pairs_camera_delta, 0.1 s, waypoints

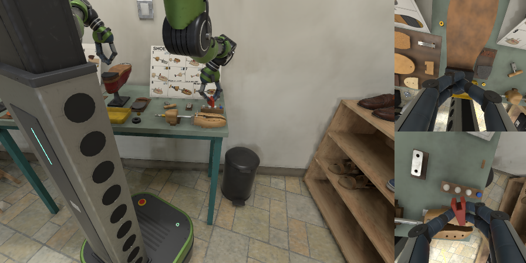R 68 -164 906, 10 75 66, 96 -25 14, 15, tips 0 -17 145, 12 16 147, -12 14 147. L -440 -348 928, -2 83 56, 100 0 3, 0, tips 0 0 142, 12 0 145, -12 -2 145. Base. Camera 1265, 2 -83 -56

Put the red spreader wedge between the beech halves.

R: position x=-6 y=+14 z=-17 rotation rx=-0.1 ry=-14.8 rz=-12.2 grip=-14 thumb thumb_x=+0 thumb_y=+12 thumb_z=-4 index index_x=+0 index_y=-12 index_z=-4 middle middle_x=+0 middle_y=-10 middle_z=-4 | L: position x=+0 y=+0 z=+0 grip=+1 thumb thumb_x=+0 thumb_y=-19 thumb_z=-13 index index_x=+0 index_y=+17 index_z=-10 middle middle_x=+0 middle_y=+16 middle_z=-9 | base forward=+0 left=+0 turn_left=+0.0
